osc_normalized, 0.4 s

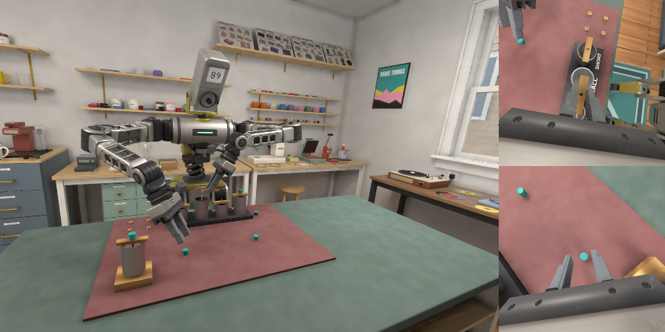R 568 -164 909, 25 43 -87, 86 -51 0, 34. L 371 -33 985, -1 -50 -86, -100 1 0, 15. Base. Camera 1201 -246 1269, -89 40 -22, 40 92 6

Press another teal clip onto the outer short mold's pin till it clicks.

[0.000, 0.000, 0.000, 0.000, 0.000, 0.000, 0.38, -0.005, -0.176, -0.040, 0.000, 0.000, 0.000, 0.83, 0.000, 0.000, 0.000]
